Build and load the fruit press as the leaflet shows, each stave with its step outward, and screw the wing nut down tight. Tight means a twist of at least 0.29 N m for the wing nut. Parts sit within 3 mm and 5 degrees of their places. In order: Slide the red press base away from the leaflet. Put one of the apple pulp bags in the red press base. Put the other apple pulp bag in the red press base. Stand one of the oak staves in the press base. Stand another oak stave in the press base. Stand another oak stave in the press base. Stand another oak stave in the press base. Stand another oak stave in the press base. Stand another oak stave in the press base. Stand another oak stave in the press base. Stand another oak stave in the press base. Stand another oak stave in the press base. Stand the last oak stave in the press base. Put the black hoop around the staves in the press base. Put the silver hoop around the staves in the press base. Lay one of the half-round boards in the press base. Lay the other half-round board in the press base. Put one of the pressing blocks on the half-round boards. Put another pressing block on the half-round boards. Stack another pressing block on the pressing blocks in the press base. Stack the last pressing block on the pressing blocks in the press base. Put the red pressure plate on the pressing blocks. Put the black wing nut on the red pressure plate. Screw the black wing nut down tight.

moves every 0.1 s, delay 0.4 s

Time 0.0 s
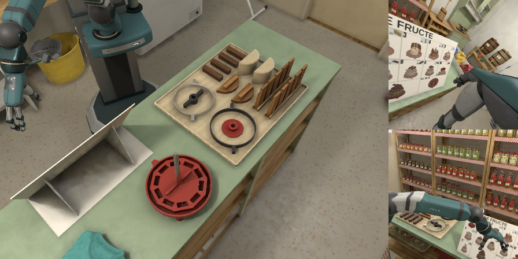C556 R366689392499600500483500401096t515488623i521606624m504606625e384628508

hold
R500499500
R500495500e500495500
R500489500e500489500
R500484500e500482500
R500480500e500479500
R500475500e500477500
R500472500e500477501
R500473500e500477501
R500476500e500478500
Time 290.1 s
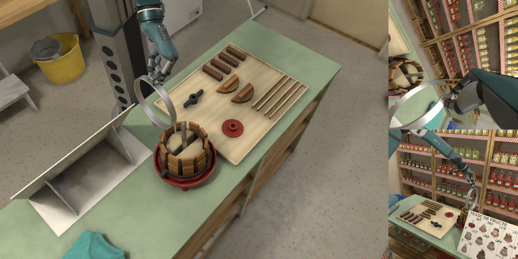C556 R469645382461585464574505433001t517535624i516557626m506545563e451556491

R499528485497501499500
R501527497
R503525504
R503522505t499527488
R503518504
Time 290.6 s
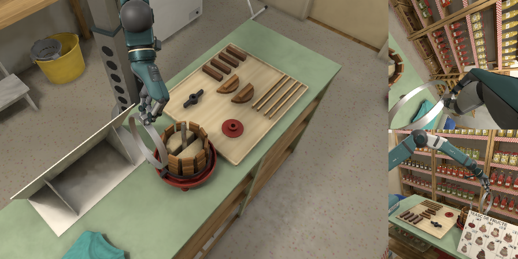C556 R466656359462585463568499427001t517535624i516557626m506545563e451572475

R502510502
hold
hold
hold
hold
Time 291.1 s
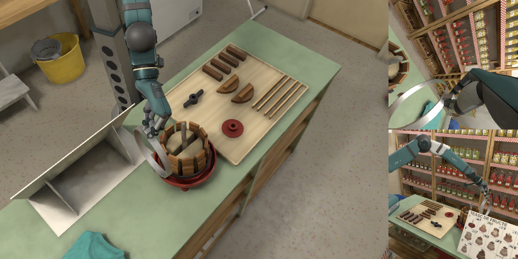C556 R467668360463585462569498427001t516535624i516558626m506545563e452576473

R506500506501500499500
R512502511502500498500
R518501517502500498500
R521500520503500497500
R523499524504500496500
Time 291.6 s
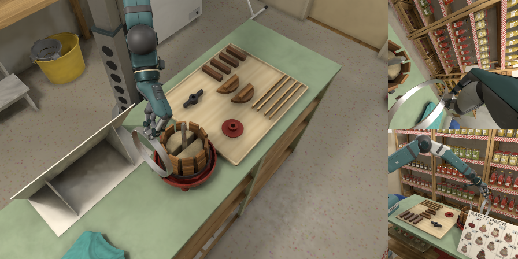C556 R467668360463585462569498427001t515535624i516558626m506545563e453576473

R526500527505500496500
R530504530505500496500
R533511532505500495500t503527488
R532517532505500495500
R530521532506500495500
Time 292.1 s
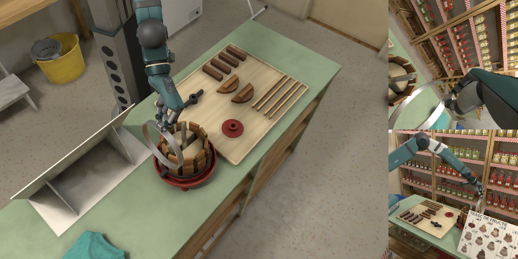C556 R477669370468589467569498427001t514535624i516558626m506545563e456571477

R529525531505500496500
R527528528505500496500
R523531523504500496500
R519531519503500497500t507527488
R516530516502499498500
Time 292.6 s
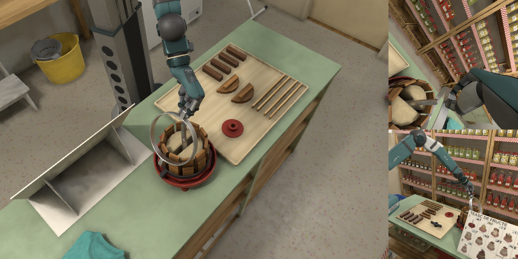C556 R492678385475593475568498427001t512536624i516558626m506545563e463569480

R514527513502499498500
R511524510502500498500
R509521508
R507519506
R505518504
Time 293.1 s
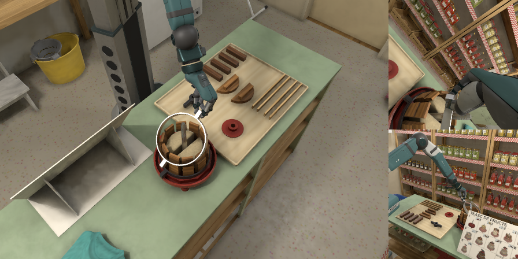C556 R502694396480596479569499427001t512536624i516558626m506545563e469576477

R504517503501500499500
R503515501
R503510499
R504505498
R502503501
